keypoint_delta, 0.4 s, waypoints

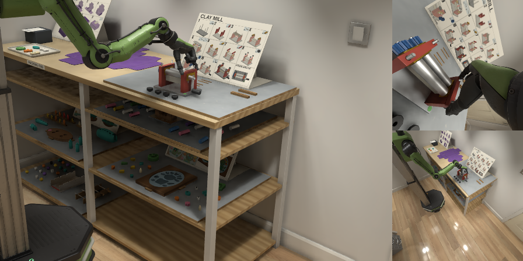R -11 536 1965, 36 88 -29, 63 0 78, 55, tips 15 -1 125, 15 95 126, 6 44 71, -10 40 63. Base. Camera 652, 1 38 92, 100 -3 0

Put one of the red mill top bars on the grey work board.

R500457498513497509494497485t501515501i500485501m500500496r500500496
